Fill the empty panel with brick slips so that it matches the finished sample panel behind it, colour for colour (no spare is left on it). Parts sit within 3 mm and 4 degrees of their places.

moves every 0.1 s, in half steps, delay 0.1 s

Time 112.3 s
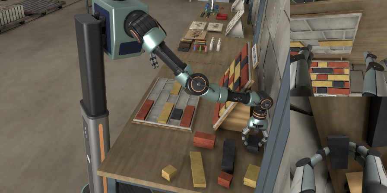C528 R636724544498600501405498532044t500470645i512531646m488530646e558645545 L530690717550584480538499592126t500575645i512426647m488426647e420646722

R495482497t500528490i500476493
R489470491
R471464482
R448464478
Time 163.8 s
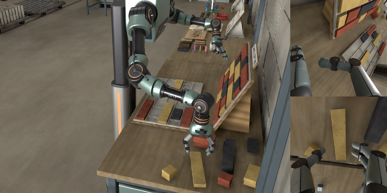C528 R561707509501600499600499495068t500457645i512542646m488542647e498640554 L625688734498575434422458455054t500472607i512406636m488397628e552633797

hold
hold
hold
hold
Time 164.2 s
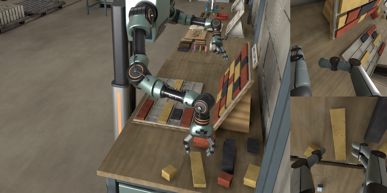C528 R562707508501600499600499495068t500457645i512542646m488542647e498640554 L625687733497575434422458455054t500472607i512406636m488397628e552634797

hold
R499510502
R500524500
R502538501
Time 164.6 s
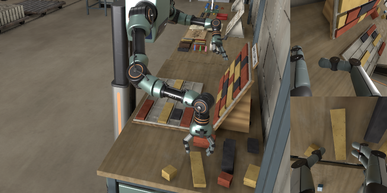C528 R561708508501600499600499495068t500457645i512542646m488542647e498640555 L625688733498575434422458455054t500472607i512406636m488397628e552634797

R503544499
R502538501
R500528500
R498512499
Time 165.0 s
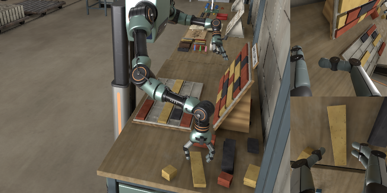C528 R562716508501600499600499495068t500457645i512542646m488542647e502644558 L625688733498575434422458455054t500472607i512406636m488397628e552634797

hold
hold
R499510502500498500500
R499520502
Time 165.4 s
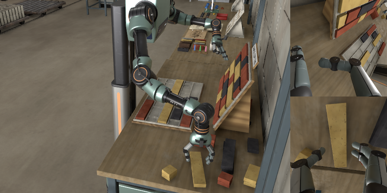C528 R562718508501600499600499495068t500457645i512542646m488542647e503644558 L625688733498575434422458455054t500472607i512406636m488397628e552634797

R500530504500498500500
R499532502
R499534502500498500500
R497530501
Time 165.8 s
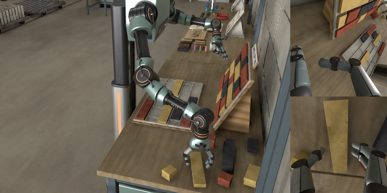C528 R563725508501600499600499496068t500457645i512542646m488542647e506646560 L625688733498575434422458455054t500472607i512406636m488397628e552634797

R497522501
R500514500
R498506499498500499500
hold
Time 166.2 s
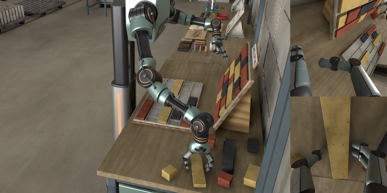C528 R563729508501600499600499497067t500457645i512541646m488541646e509647561 L625688733498575434422458455054t500472607i512406636m488397628e552634797

hold
R497500501
Rt500504500i500496500m500496500
Rt500512500i500488500m500488500
Rt500512500
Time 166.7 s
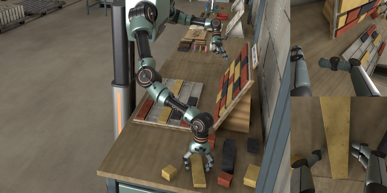C528 R563730508502600499600498497065t500459645i512541646m488541646e509647561 L625688733498575434422458455054t500472607i512406636m488397628e552634797

Rt500512500i500488500m500488500
Rt500503500i500498500m500498500
Rt500511497i500493498m500493498
Rt500522493i500485496m500485496
Rt500527490i500479494m500479494
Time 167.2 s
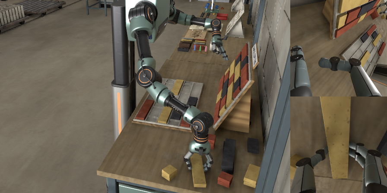C528 R563730508502600499600498497046t500469645i512532646m488532646e509647561 L625688733498575434422458455054t500472607i512406636m488397628e552634797

Ri500480495
Rt500528490i500477494m500476494
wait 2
R497486501
R497472501
R500450500
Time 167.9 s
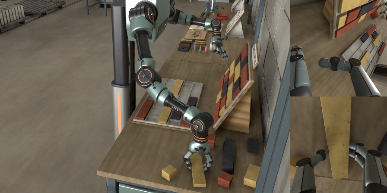C528 R562729508501600499600499497044t500470645i512531646m488531646e508647561 L625688733497575434422458455054t500472607i512406636m488397628e552634797

R499434502
R498418508
R497412517500498500500
R497430543500490500500
